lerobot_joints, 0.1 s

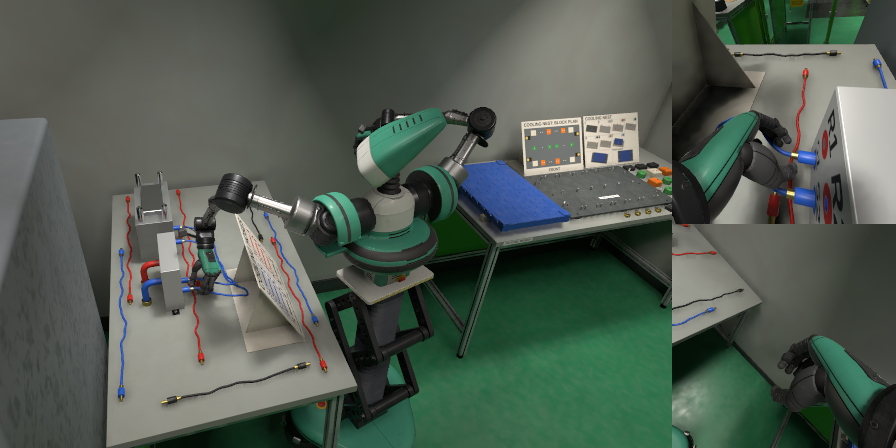R joints -1 131 27 128 103 -56 58, 414 -201 1204, 0 0 -100, 100 0 0, 28, tips 15 25 124, 21 68 125, 4 68 126, -12 69 122, -28 71 109. L joints -52 130 5 88 -66 77 35, 321 543 908, 2 49 -87, 96 22 15, 31, tips 15 -24 124, 24 -69 125, 7 -72 124, -10 -40 65, -21 -39 59. Torso joints 320. Base. Camera -980 947 2093, 66 -50 -56, -56 -83 8
{"right_j1.pos": -0.8, "right_j2.pos": 131.0, "right_j3.pos": 26.5, "right_j4.pos": 128.3, "right_j5.pos": 103.0, "right_j6.pos": -55.5, "right_j7.pos": 57.8, "right_grip.pos": 29, "right_thumb_x.pos": 15.2, "right_thumb_y.pos": 25.4, "right_thumb_z.pos": 124.5, "right_index_x.pos": 21.0, "right_index_y.pos": 68.4, "right_index_z.pos": 125.4, "right_middle_x.pos": 4.1, "right_middle_y.pos": 68.1, "right_middle_z.pos": 125.6, "right_ring_x.pos": -12.4, "right_ring_y.pos": 68.9, "right_ring_z.pos": 121.7, "right_little_x.pos": -27.9, "right_little_y.pos": 71.4, "right_little_z.pos": 109.2, "left_j1.pos": -51.8, "left_j2.pos": 129.7, "left_j3.pos": 4.8, "left_j4.pos": 88.1, "left_j5.pos": -66.3, "left_j6.pos": 76.7, "left_j7.pos": 34.6, "left_grip.pos": 33, "left_thumb_x.pos": 15.1, "left_thumb_y.pos": -23.9, "left_thumb_z.pos": 124.2, "left_index_x.pos": 24.1, "left_index_y.pos": -68.5, "left_index_z.pos": 124.8, "left_middle_x.pos": 6.5, "left_middle_y.pos": -71.9, "left_middle_z.pos": 124.4, "left_ring_x.pos": -10.0, "left_ring_y.pos": -40.2, "left_ring_z.pos": 64.9, "left_little_x.pos": -21.3, "left_little_y.pos": -39.1, "left_little_z.pos": 59.4, "t1.pos": 319.7, "forward.pos": 0.0, "left.pos": 0.0, "turn_left.pos": 0.0}

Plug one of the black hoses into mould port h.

{"right_j1.pos": -0.7, "right_j2.pos": 130.9, "right_j3.pos": 26.5, "right_j4.pos": 128.3, "right_j5.pos": 103.0, "right_j6.pos": -55.5, "right_j7.pos": 57.7, "right_grip.pos": 29, "right_thumb_x.pos": 14.6, "right_thumb_y.pos": 25.0, "right_thumb_z.pos": 124.9, "right_index_x.pos": 21.0, "right_index_y.pos": 67.9, "right_index_z.pos": 125.4, "right_middle_x.pos": 4.1, "right_middle_y.pos": 68.3, "right_middle_z.pos": 125.7, "right_ring_x.pos": -12.5, "right_ring_y.pos": 68.9, "right_ring_z.pos": 121.8, "right_little_x.pos": -27.9, "right_little_y.pos": 71.2, "right_little_z.pos": 109.2, "left_j1.pos": -50.6, "left_j2.pos": 129.7, "left_j3.pos": 4.3, "left_j4.pos": 88.9, "left_j5.pos": -66.3, "left_j6.pos": 77.1, "left_j7.pos": 34.9, "left_grip.pos": 30, "left_thumb_x.pos": 15.2, "left_thumb_y.pos": -24.7, "left_thumb_z.pos": 124.2, "left_index_x.pos": 24.3, "left_index_y.pos": -68.6, "left_index_z.pos": 124.9, "left_middle_x.pos": 6.5, "left_middle_y.pos": -69.1, "left_middle_z.pos": 125.4, "left_ring_x.pos": -10.0, "left_ring_y.pos": -40.1, "left_ring_z.pos": 66.3, "left_little_x.pos": -21.0, "left_little_y.pos": -39.5, "left_little_z.pos": 59.3, "t1.pos": 319.7, "forward.pos": 0.0, "left.pos": 0.0, "turn_left.pos": 0.0}
